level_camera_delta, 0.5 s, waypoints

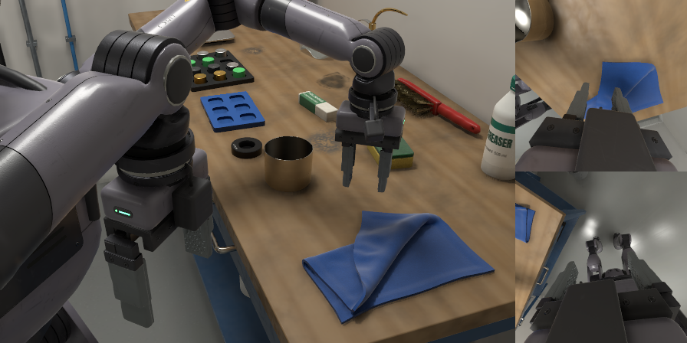R -91 376 412, 0 100 0, -45 0 -90, 94. L 162 492 756, 1 100 -1, 95 -1 -32, 44. Camera 1464, -1 53 85, 100 2 0

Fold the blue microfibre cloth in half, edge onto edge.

R500500500 L501501533502492501500
